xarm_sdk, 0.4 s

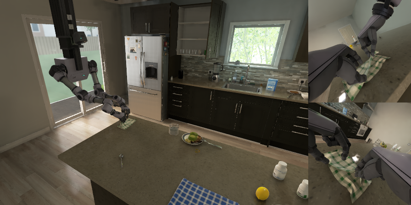R 691 -33 51, 9 25 -96, 86 47 20, 0, tips 15 39 125, 21 52 126, 5 50 126, -12 43 56, -28 40 51. L 653 46 49, 36 -35 -86, -81 35 -48, 36, tips 15 -21 125, 23 -73 125, 5 -72 125, -11 -41 66, -27 -37 60. Base. Camera 1689 -1182 852, -45 81 -37, 87 49 0
right.set_servo_cartesian([690.6, -32.9, 51.1, 168.3, -9.9, 120.9])
right.set_gripper_position(0)
right.move_thumb(14.6, 39.3, 125.5)
right.move_index(20.8, 51.7, 126.0)
right.move_middle(5.0, 50.4, 125.6)
right.move_ring(-11.8, 42.8, 55.6)
right.move_little(-27.8, 40.2, 50.5)
left.set_servo_cartesian([653.1, 46.0, 48.8, -151.1, -9.2, -118.7])
left.set_gripper_position(319)
left.move_thumb(15.1, -21.4, 124.8)
left.move_index(22.8, -72.6, 125.5)
left.move_middle(5.0, -72.4, 125.2)
left.move_ring(-11.3, -40.5, 65.8)
left.move_little(-27.0, -37.5, 59.8)
base.move(0.0, 0.0, 0.0)

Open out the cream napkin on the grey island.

right.set_servo_cartesian([690.1, -32.9, 50.8, 168.3, -9.9, 120.9])
right.set_gripper_position(3)
right.move_thumb(19.5, 74.0, 108.9)
right.move_index(18.8, 32.6, 117.0)
right.move_middle(5.0, 35.8, 116.6)
right.move_ring(-11.6, 42.4, 56.2)
right.move_little(-27.3, 39.4, 51.2)
left.set_servo_cartesian([650.2, 30.6, 41.2, -140.9, -11.8, -123.3])
left.set_gripper_position(317)
left.move_thumb(15.2, -21.4, 124.8)
left.move_index(22.6, -72.6, 125.4)
left.move_ring(-11.5, -40.5, 65.9)
left.move_little(-27.3, -37.4, 59.9)
base.move(0.1, -0.1, 0.0)
